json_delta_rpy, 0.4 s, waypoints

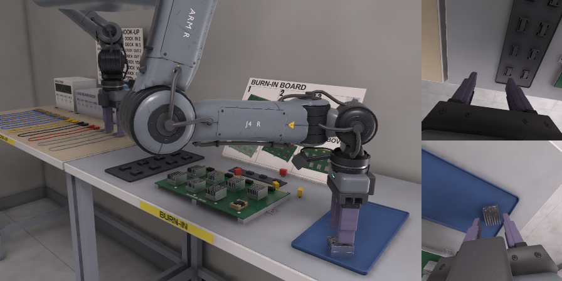R 239 -382 53, 0 0 -100, -78 -63 0, 46. L 240 371 123, 0 0 -100, 0 -100 0, 60. Base. Camera -408 -631 403, 71 65 -26, 68 -74 1

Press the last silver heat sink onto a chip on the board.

{"right": {"position": {"x": 0.9, "y": -1.4, "z": -23.5}, "rotation": {"roll": 0.3, "pitch": -0.3, "yaw": 0.0}}, "left": {"position": {"x": -0.1, "y": 0.1, "z": -0.1}, "rotation": {"roll": 0.1, "pitch": 0.0, "yaw": 0.0}}}
